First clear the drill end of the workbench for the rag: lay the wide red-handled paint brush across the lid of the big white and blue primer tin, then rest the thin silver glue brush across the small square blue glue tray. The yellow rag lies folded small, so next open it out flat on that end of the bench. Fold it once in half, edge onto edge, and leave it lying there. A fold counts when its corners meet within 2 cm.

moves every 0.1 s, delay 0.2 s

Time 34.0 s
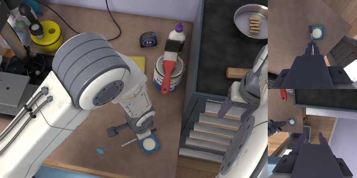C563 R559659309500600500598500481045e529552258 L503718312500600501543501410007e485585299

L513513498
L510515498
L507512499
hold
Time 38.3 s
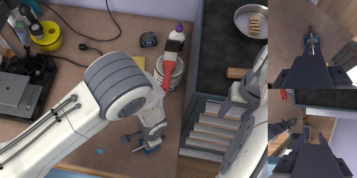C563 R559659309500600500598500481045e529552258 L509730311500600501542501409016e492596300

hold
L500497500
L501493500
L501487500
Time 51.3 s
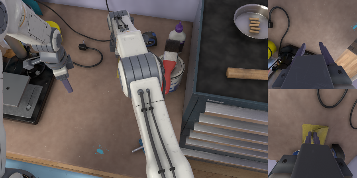C563 R487723390500600500505500600007e501629324 L439705358500600500533500406050e436577322

hold
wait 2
R502498501500501500500 L503501502
R504497502500502500500 L507503504
R506495502500504500500 L511505506
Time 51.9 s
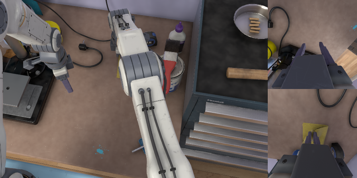C563 R487722390500600500506500600007e502628324 L439705358500600500533500406050e436577322

R507494502500504500500 L513507507500501500500
R508493502500505500500 L515508508
R509493502500505500500 L516508509
R510492503500506500500 L518508510500501500500
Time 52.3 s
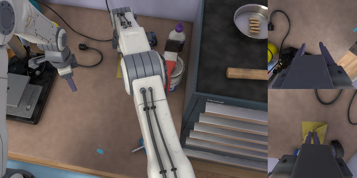C563 R489720390500600500510500599007e503627324 L443707361500600500532500405050e438580324

R510492503500506500500 L518509509
R510492504500506500500 L519509510
R509492503500505500500 L519509509500501500500
R509493503500505500500 L519509509
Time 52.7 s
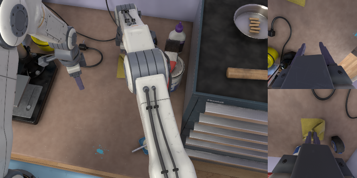C563 R493718391500600500517500598007e505626325 L450710364500600500531500405050e442584326

R509493503499505500500 L519509509
R509494503499505500500 L518508510501501500500
R509494502500505500500 L516507509
R508494502500505500500 L514506507
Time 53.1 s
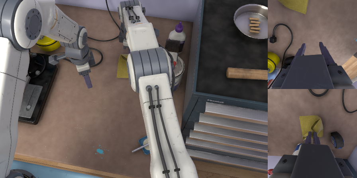C563 R496715393500600500523500597007e507626325 L456713367499600500531500405050e446588328

R506494502 L511505506
R504497501500502500500 L508504504
hold
hold
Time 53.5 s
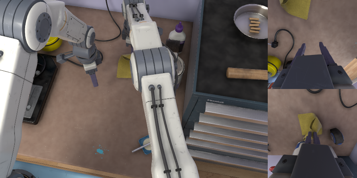C563 R498714393500600500527500596007e508625325 L460715369499600500530501405050e449591329

L500500500
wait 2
R499496500 L496497496500499499500
R497492500 L492494491500498499500
R495487500 L488491486500497498500
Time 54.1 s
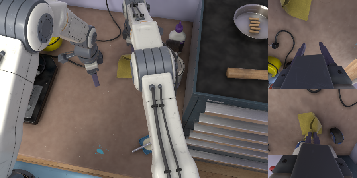C563 R498713393500600500528500596007e508624325 L460715370500600501530501405050e449591329

R494485500500499500500 L486489483500496498500
R493483500500498500500 L484488481500495498500
R492482499 L482486480501495498500
R491480499500497500500 L480485479501494498500
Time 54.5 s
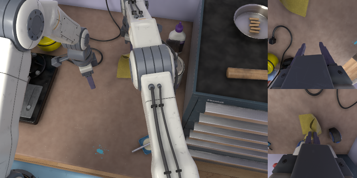C563 R497709393500600500527500596007e507622324 L456711364502600501534500406050e445585327

R491478499500497500500 L478485477501494498500
R490476499500496500500 L478485476501494497500
R490473498500496500500 L478484474501494497500
R488470495500495500500 L478483472501493497500
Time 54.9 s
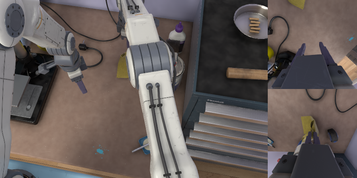C563 R493701393500600500523500597007e506617323 L449706357505600503541500409050e440578322

R487468493500494500500 L477483471502493497500
R486468491499493500500 L477482471502493496500
R485468489499491500500 L478482471502494496505
R485469488500490500500 L479482472502494496500
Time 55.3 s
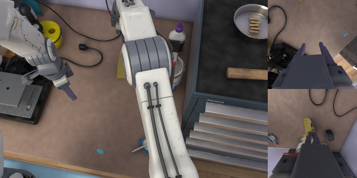C563 R489691391500600500517500599007e504610321 L441701347509599505548501412050e433570314

R485471486500490500500 L480482473502494496500
R486476486500489500500 L481482475502494496500
R487482486500489500500 L482482476502494496500
R487486486500488500500 L483483477503494496500
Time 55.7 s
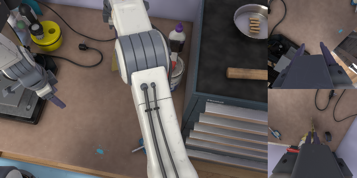C563 R485682387500600500507500600007e502603318 L435695339513599508554500416055e428565308

R488488485500488500500 L484484478503495496504
R488490485499487500500 L487488483502496497500
R489491485499487500500 L492492490
R493494489500490500500
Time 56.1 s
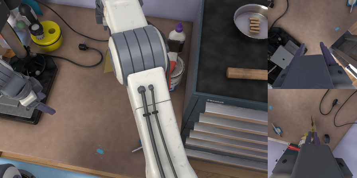C563 R480677382500600500491500600007e499594314 L428689331517598513560500420059e423558296

hold
R499499498
hold
hold
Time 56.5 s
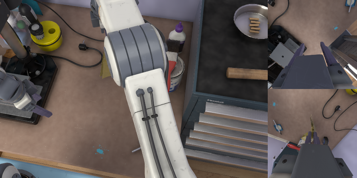C563 R478675379500600500482500598007e499591312 L428688330518598513560500420059e422558294

hold
hold
hold
hold
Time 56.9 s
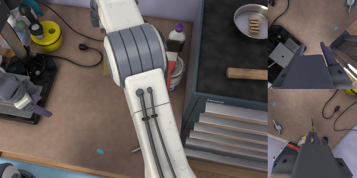C563 R478675379500600500482500598007e499591312 L428688330517598513560500420059e422558294

hold
hold
hold
hold
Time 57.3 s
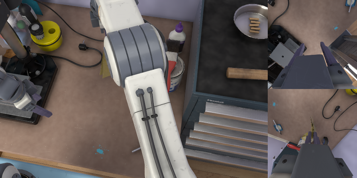C563 R478675379500600500482500598007e499592312 L428688330517598513560500420059e422558294

hold
hold
hold
hold
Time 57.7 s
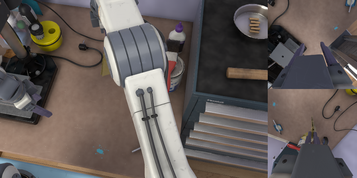C563 R478675379500600500482500598007e499592312 L428688330517598513560500420059e422558294

hold
hold
hold
hold
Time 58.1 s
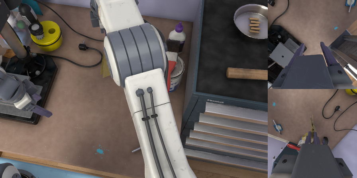C563 R478675379500600500482500598007e499592312 L428688330517598513560500420059e422558294

hold
hold
hold
hold
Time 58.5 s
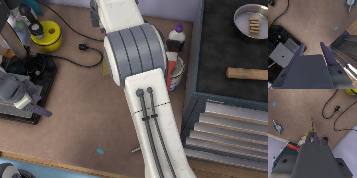C563 R478675379500600500482500598007e499592312 L428688330517598513560500420059e422558294

hold
hold
hold
hold
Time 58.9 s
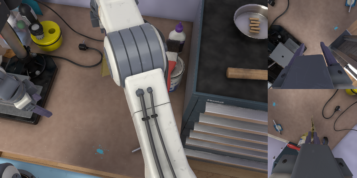C563 R478675379500600500482500598007e499592312 L428688330517598513560500420059e422558294

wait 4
R496497500500499500500
R491494499500498500500
R487493499500497500500
R485492499500496500500
R485492498499496500500
R484492499500495500500
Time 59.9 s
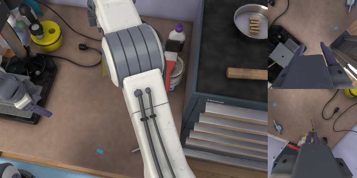C563 R475674379500600500480500598007e497592311 L428688330517598513560500420059e422558294

R483493498500495500500
R482494498500495501500
R482495496499495501500
R481496496500495500500
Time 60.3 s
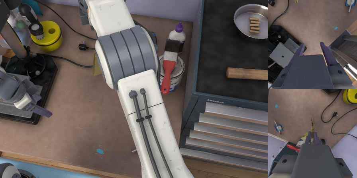C563 R469671379500600500474500597007e494593311 L428688330517598513560500420059e422558294

R479497496500495500500
R477498497500495500500
R476499497500494500500
R474499496500494500500
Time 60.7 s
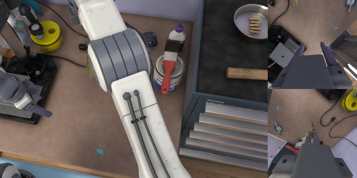C563 R463670378500600499469500595007e491595311 L428688330517598513560500420059e422558294

R474499495500493500500
R474499494500493500500
R477500492500494500500
R479501491500494500500
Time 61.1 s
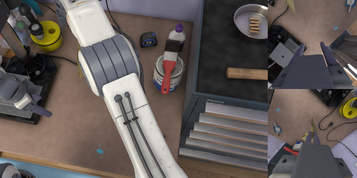C563 R454669376500600499462501592007e486599311 L428688330517598513560500420059e422558294

R483502489500495500500
R485504487500495500500
R489508484500495501500
R492512483
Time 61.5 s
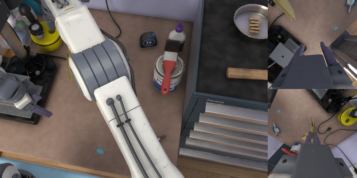C563 R447670373500600499455501589007e482599309 L428688330517598513560500420059e422558294

R497515483
R503516484500499500500
R510516485
R514516485
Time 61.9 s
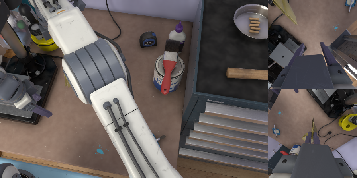C563 R445674367499600499452500588007e482594306 L428688330518598513560500420059e422558294

R518517485
R519517486
R519517487
R517518487
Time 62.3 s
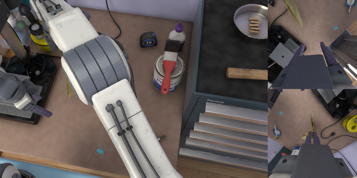C563 R449680362499600499452500588007e485588304 L428688330518598513560500420059e422558294

R516518487500499500500
R515519487
R516519487
R516519488500498500500
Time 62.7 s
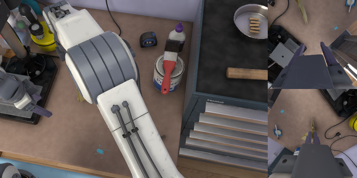C563 R455686358499600499451500587007e487586303 L428688330518598513560500420059e422558294

R516519488
R515519488500497499500
R515519488
R514519489500497500500
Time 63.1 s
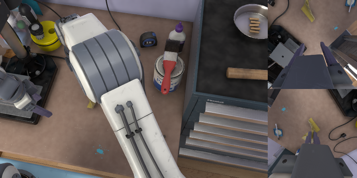C563 R460692354499600499450500586007e488585302 L428688330517598513560500420059e422558294

R514519489
R514519489500498500500
R515518488500498500500
R515518488500497500500
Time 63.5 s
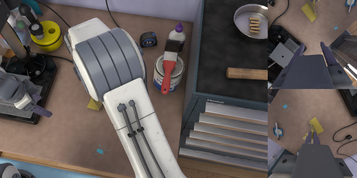C563 R465699350500600499447500585007e489585303 L428688330517598513560500420059e422558294

R515518488
R514518488500498500500
R514517488500498500500
R514517489500498500500
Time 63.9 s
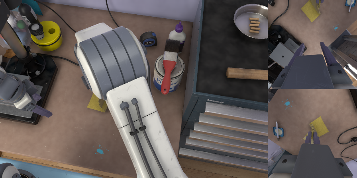C563 R470706346500600499445500583007e491585304 L428688330517598513560500420059e422558294

R514517489500498500500
R514516489500498500500
R513516489500498500500
R513515490500498500500
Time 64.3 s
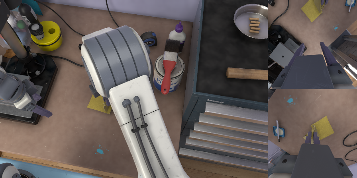C563 R475712342499600499443500582007e492587306 L428688330517598513560500420059e422558294

R512515490500498500500
R511514490500498499500
R510514490500498499500
R510514491500498500500
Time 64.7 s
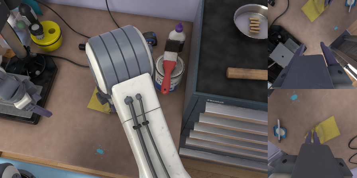C563 R479717339499600499441500581007e493588308 L428688330517598513560500420059e422558294

R510514491
R511513492500498500500
R510512493
R509511492
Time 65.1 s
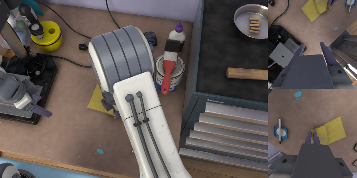C563 R483722335500600499439501579007e494591309 L428688330517598513560500420059e422558294

R508511492500499500500
R507509493500498500500
R505506495
R503503497
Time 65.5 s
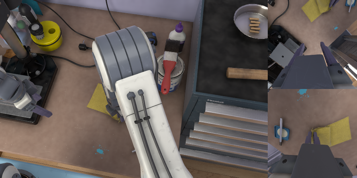C563 R486726333500600499438501578007e494593311 L428688330517598513560500420059e422558294

hold
hold
hold
R501501499500499500500
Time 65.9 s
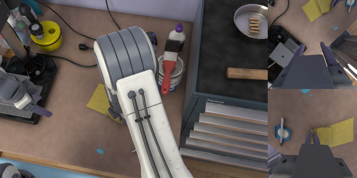C563 R487727332500600499437501578007e495593311 L428688330517598513560500420059e422558294

R503501499500497500500
R505502498500495500500
R506502497500494500500
R506503496500493500500
R507503496500492500500
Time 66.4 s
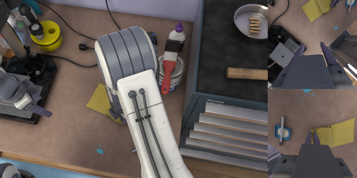C563 R488727332500600499434501575007e495593312 L428688330517598513560500420059e422558294

R507503496500492500500
R508503496500491500500
R508502497501491500500
R508502497501491500500
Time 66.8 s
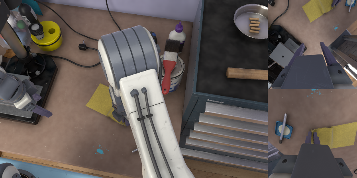C563 R490728330500600499427501569007e496594312 L428688330517598513560500420059e422558294

R507502497500491500500
R507502496500492500500
R507503496500492500500
R507502497500493500500
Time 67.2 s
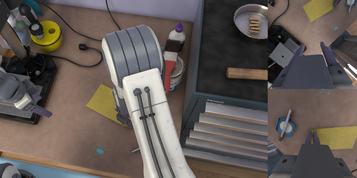C563 R493729329500600500420500561007e498594313 L428688330517598513560500420059e422558294

R506502498500494500500
R505502498500495500500
hold
R502501499500498500500
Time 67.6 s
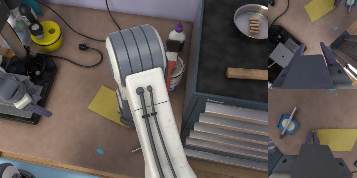C563 R495730328500600500416500554007e499594314 L428688330517598513560500420059e422558294

hold
hold
hold
R500499500500500500508
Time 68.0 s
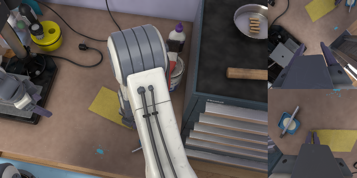C563 R496730328500600500414500552007e500595314 L428688330517598513560500420059e422558294

hold
hold
R500500500
R500500500500500500513
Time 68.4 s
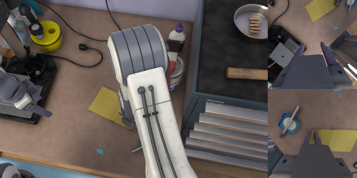C563 R496730328500600500414500552015e500594314 L428688330517598513560500420059e422558294

R500499500
R500497500
R500494500502499499500
R500493500503499498500
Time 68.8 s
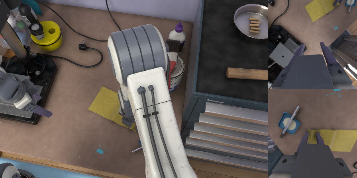C563 R496730328500600500414500552028e500594314 L428688330517598513560500420059e422558294

R499493499503499498500
R499495499503499499500
R499497499502499499500
hold
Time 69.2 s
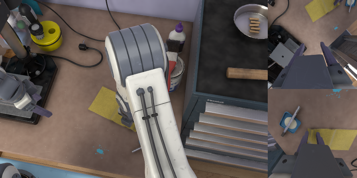C563 R495728328502600503414500551028e499592312 L428688330517598513560500420059e422558294

hold
hold
hold
hold
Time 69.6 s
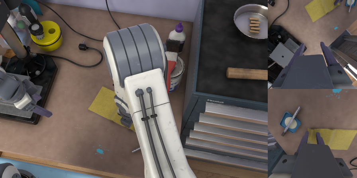C563 R495727328502600503413500550028e498592312 L428688330517598513560500420059e422558294

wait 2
R500499500e500500497 Le501502495
Re501500496 Le502504491
Re502501494 Le503505487
Re502501493 Le503507484
Re503502492 L500499500e504508482
